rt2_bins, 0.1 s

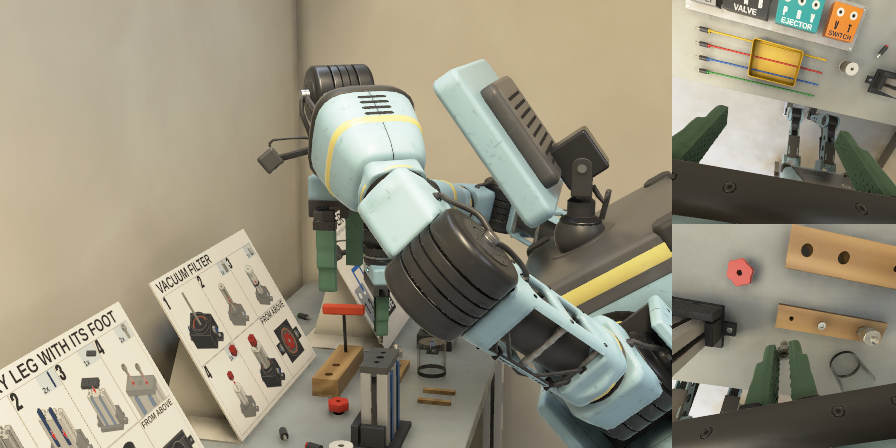R 484 -254 138, 1 0 -100, 39 -92 0, 12. L 411 264 385, 0 0 -100, 0 -100 0, 110. Base. Camera 110 1341 679, 27 -94 -21, -96 -27 -2

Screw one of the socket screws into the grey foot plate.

0 125 143 139 128 128 144 255 128 128 128 128 128 128 0 128 128 128
